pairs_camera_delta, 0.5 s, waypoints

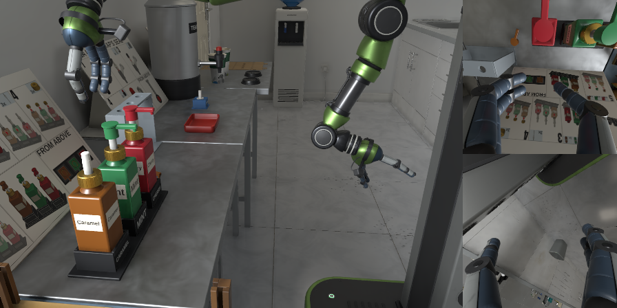R 470 71 1157, 68 64 36, -62 22 75, 126, tips 0 -75 146, 12 74 147, -12 74 147. L -275 -126 749, -5 89 46, -18 45 -88, 44, tips 0 31 145, 12 -30 146, -12 -30 146. Base. Camera 1217, -2 -91 -41

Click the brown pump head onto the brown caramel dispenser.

R: position x=+1 y=+1 z=+0 rotation rx=+0.1 ry=+0.0 rz=+0.1 index index_x=+0 index_y=+0 index_z=+0 middle middle_x=+0 middle_y=+0 middle_z=+0 | L: position x=+60 y=+53 z=+139 rotation rx=+0.9 ry=+13.1 rz=+16.6 thumb thumb_x=+0 thumb_y=+1 thumb_z=+0 index index_x=+0 index_y=+0 index_z=+0 middle middle_x=+0 middle_y=+0 middle_z=+0 | base forward=+0 left=+0 turn_left=+0.0
